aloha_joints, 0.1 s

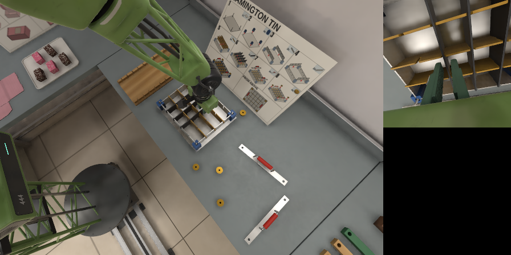R joints 8 52 102 0 26 -14, 870 -118 897, 1 0 -100, -10 99 0, 17. Torso joints 755. Base. Camera 707 -361 1556, 12 30 -95, 83 -56 -7
[0.144, 0.899, 1.775, -0.003, 0.462, -0.245, 0.16, 0.755, 0.000, 0.000, 0.000]

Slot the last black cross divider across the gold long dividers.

[0.143, 0.869, 1.774, -0.003, 0.495, -0.244, 0.16, 0.755, 0.000, 0.000, 0.000]
